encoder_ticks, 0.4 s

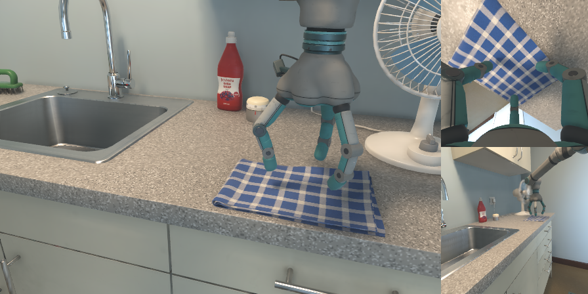R joints 24 19 19 75 0 67 53, 542 -310 962, 0 0 -100, 23 -97 0, 102, tips 0 -61 179, 52 30 179, -53 30 179. Camera 11 -316 1202, 88 26 -39, 29 -96 1
2325,2265,2259,2907,2049,2809,2646,102,0,-61,179,52,30,179,-53,30,179

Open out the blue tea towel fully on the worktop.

2334,2301,2246,2865,2048,2830,2456,94,0,-57,179,48,28,179,-48,28,179
